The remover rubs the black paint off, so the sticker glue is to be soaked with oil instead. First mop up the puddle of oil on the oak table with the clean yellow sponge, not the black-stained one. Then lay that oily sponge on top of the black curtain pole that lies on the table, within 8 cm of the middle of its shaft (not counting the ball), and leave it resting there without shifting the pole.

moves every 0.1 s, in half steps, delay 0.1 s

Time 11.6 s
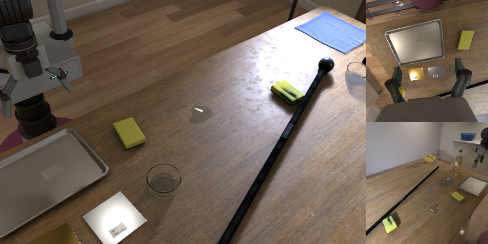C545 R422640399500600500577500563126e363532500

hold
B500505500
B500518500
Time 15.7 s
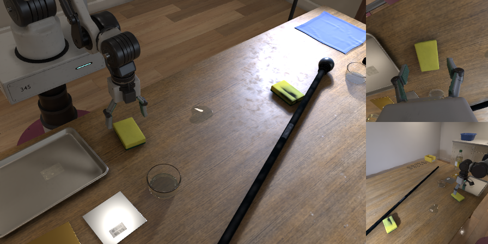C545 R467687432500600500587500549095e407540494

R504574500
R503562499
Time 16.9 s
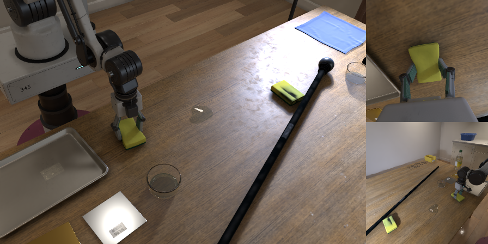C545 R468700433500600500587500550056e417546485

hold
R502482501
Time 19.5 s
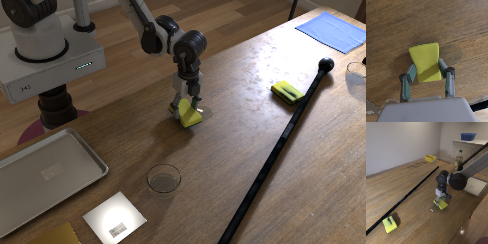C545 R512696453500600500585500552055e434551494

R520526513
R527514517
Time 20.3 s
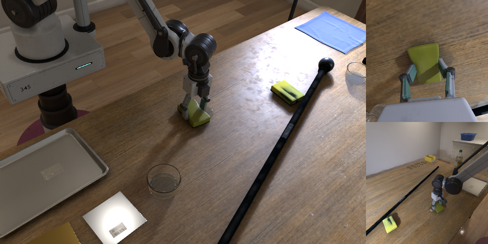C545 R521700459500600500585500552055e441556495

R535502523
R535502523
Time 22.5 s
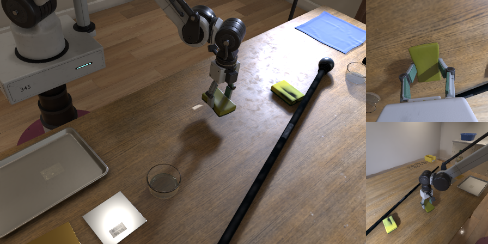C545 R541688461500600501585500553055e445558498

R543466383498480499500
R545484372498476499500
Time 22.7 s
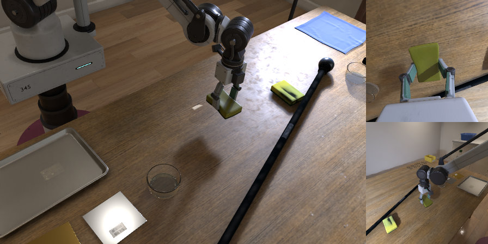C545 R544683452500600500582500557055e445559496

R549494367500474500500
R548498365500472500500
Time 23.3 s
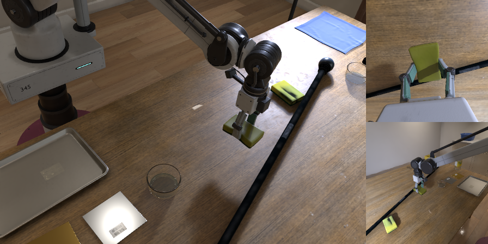C545 R555682421499600501567500574055e453573481

R548506369498474499500
R542514385498480499500
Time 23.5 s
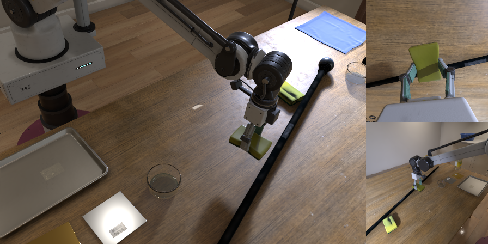C545 R559682410499600501561500579055e457580475

R535524404498484499500
R525528431
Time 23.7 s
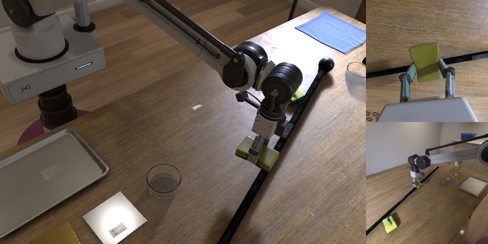C545 R563683400499600501557500582055e460589470

R517526454
R510520473
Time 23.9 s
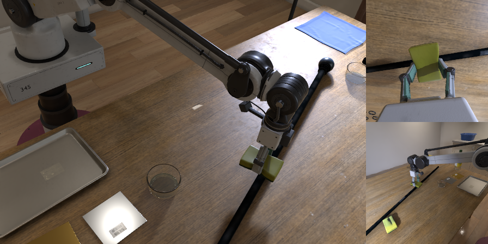C545 R565685395499600501555500584055e462597466

R507514485
R504510490
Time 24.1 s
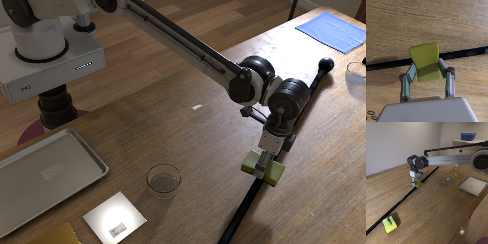C545 R566687393499600500554500584055e463601465

hold
hold
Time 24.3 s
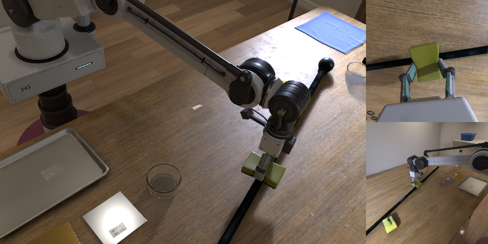C545 R566687392499600500554500584055e463602464

R501502498
hold
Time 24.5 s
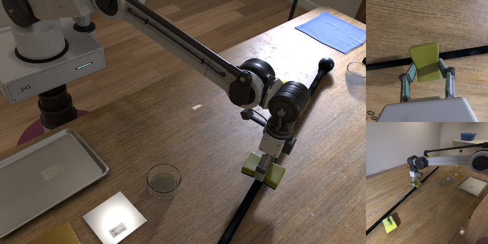C545 R566688392500600500554500584055e463603464

hold
hold
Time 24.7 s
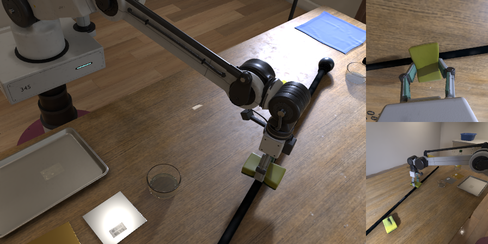C545 R566688392500600500554500584055e463603464

R500506500
R500514500
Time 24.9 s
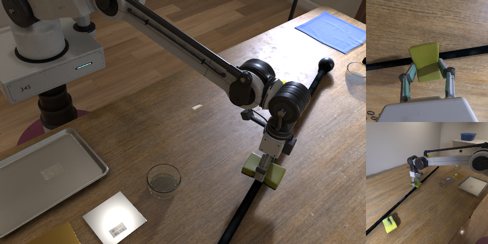C545 R566688392500600500554500584055e463603464

R500518500
R500518500
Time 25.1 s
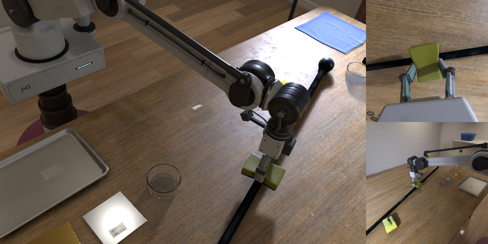C545 R566689392500600500554500584055e464603464

R500514500
R500510500
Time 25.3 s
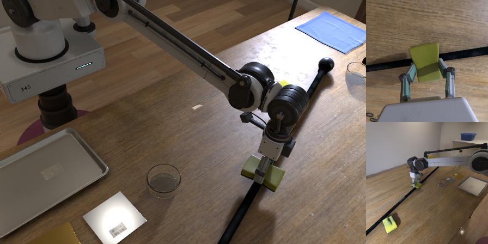C545 R566690392500600500554500584055e464604464

R500506500
R500504500
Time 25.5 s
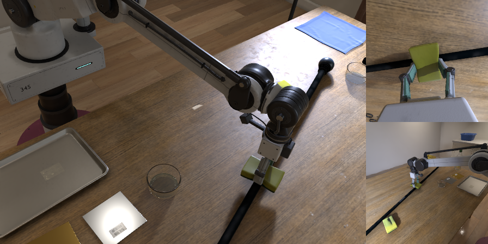C545 R566691392500600500554500584055e464604464

hold
hold
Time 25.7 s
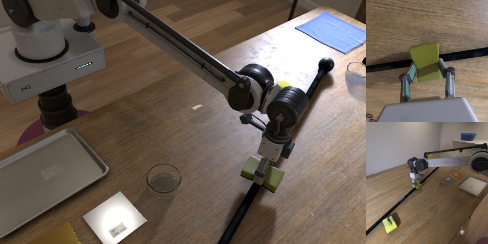C545 R566691392500600500554500584055e464604464

hold
R499496502
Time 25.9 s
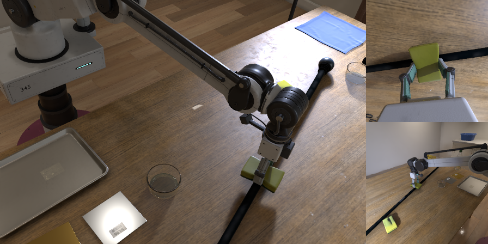C545 R566692392500600500554500584055e464604464

R496494502
R495496504
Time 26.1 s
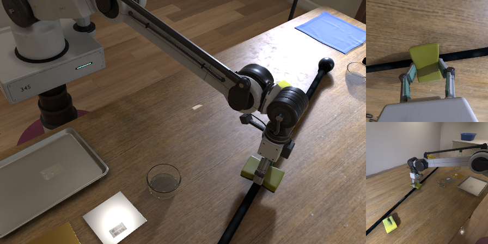C545 R566691392500600500554500584055e464604464

R496502502
hold
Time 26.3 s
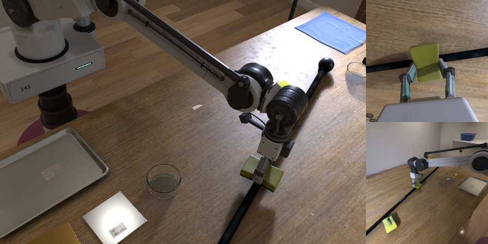C545 R565691392500600500554500584055e464603464

R499504502
hold
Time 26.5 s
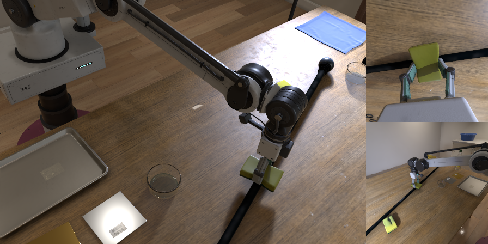C545 R565691392500600500554500584055e464603464

R500502500
hold
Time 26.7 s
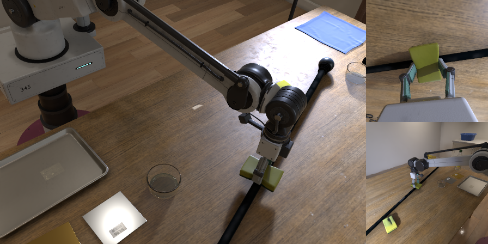C545 R565692392500600500554500584055e463603464

hold
hold
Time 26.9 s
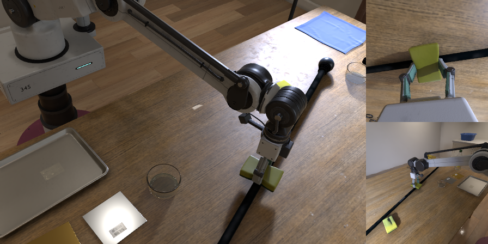C545 R565692392500600500554500584055e464603464

R500502500500498500532
hold
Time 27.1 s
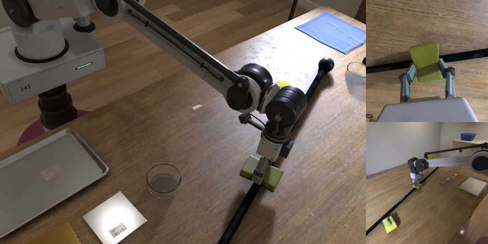C545 R565692392500600500554500584055e464603464

hold
R500500500
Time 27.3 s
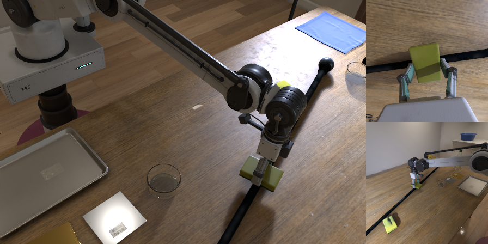C545 R565692392500600500554500584073e464603464

hold
hold
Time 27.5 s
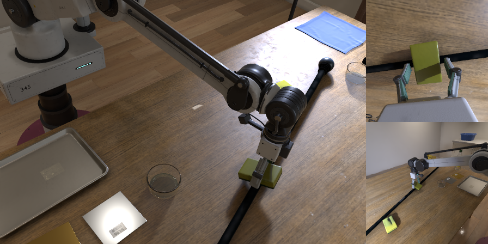C545 R565692392500600500553500584088e464603464

R500496500500500500505
R500482500
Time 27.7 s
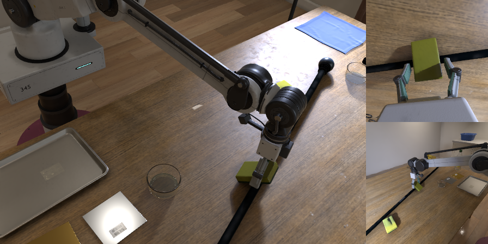C545 R565692392500600500553500584088e464603464

R500464500500500500512
R499438502
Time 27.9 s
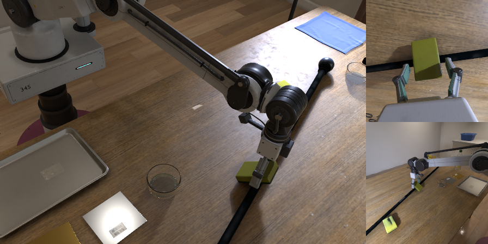C545 R565690392500600500553500584095e463603464

R496416502500500500513
R486400510
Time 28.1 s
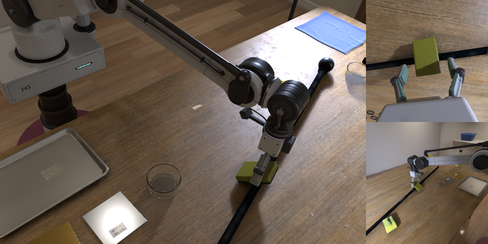C545 R565685392500600500553500584104e463601464

R473394521500500500511
R451398535
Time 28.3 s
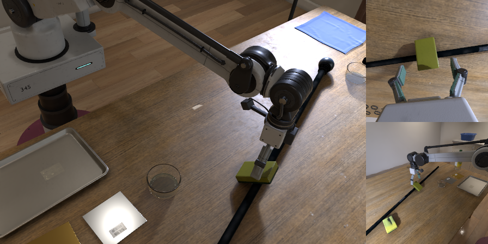C545 R564677393500600500553500584114e462598465

R432408547500500500506
R424422553
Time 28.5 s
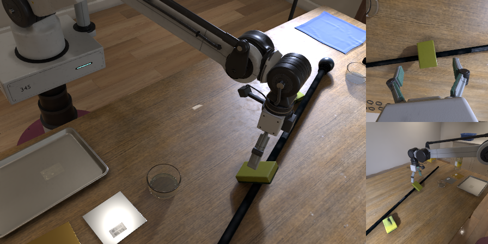C545 R560669396500600500553500584122e459590468

R425434552
R440448542
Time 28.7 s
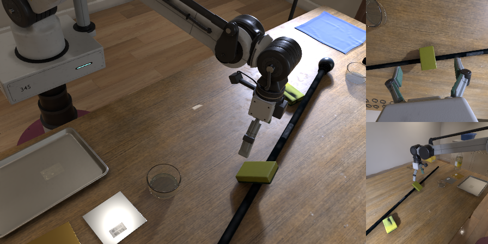C545 R554663400500600500553500584124e453579471

R456462531
R474478519
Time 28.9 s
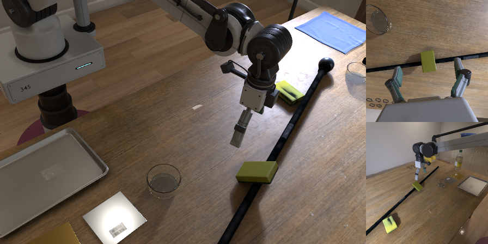C545 R549659403500600500553500584124e448571475

hold
hold
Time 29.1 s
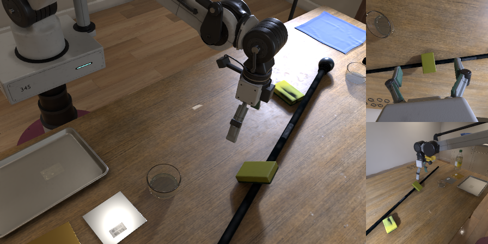C545 R547657405500600500553500584124e446568477

hold
hold
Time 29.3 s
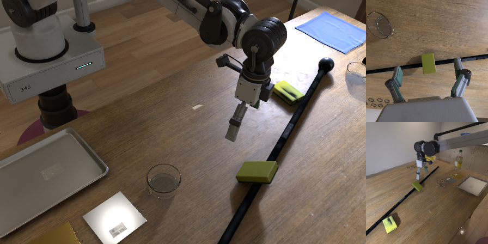C545 R547657405500600500553500584124e445567477

R504510498497500493500
R506522494492500486494
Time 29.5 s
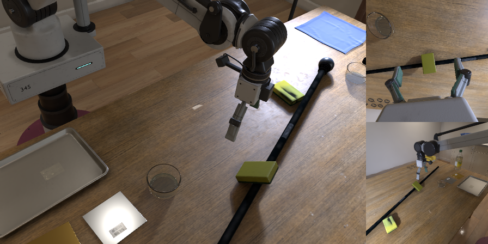C545 R547657405500600500553500584124e445567477

R511538490484500476500
R513550487480500468488
